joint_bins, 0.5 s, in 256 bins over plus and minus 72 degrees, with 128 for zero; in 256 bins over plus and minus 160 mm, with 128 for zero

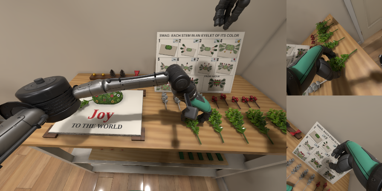R joints 108 45 -44 90 68 -101 24, 600 -240 1121, 9 2 -100, 98 16 9, 22, tips 15 29 125, 21 65 125, 4 66 125, -12 66 122, -28 68 109. L joints 98 9 -84 94 84 -59 -8, 433 -187 824, 4 0 -100, 1 100 0, 40, tips 15 -15 124, 24 -71 125, 6 -70 126, -10 -40 66, -21 -39 59. Torso joints 131. Base. Head 2 28. Camera 214 3 1167, 72 3 -69, 3 -100 -1

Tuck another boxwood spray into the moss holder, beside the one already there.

128 128 128 128 128 128 128 58 128 128 128 128 128 128 128 128 128 128 128 128 128 128 128 134 128 132 128 134 124 129 61 128 124 127 128 131 127 128 131 127 128 128 124 128 127 125 128 128 128 128 128 128
